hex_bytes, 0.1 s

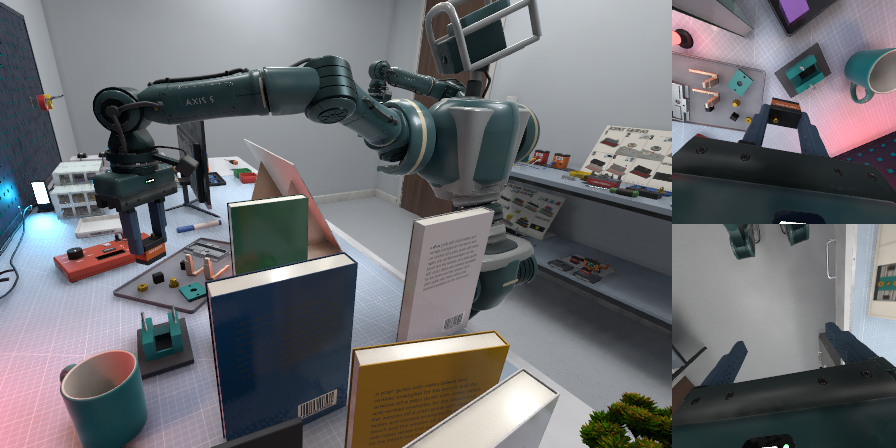R 146 143 1246, 0 100 0, -87 0 -50, 110. L -303 251 503, 0 100 -1, -30 -1 -96, 39. Base. Camera 432, 2 38 93, 100 -5 0

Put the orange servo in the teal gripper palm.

80080080080080080000084E87284881B7FB68EFEA800800800
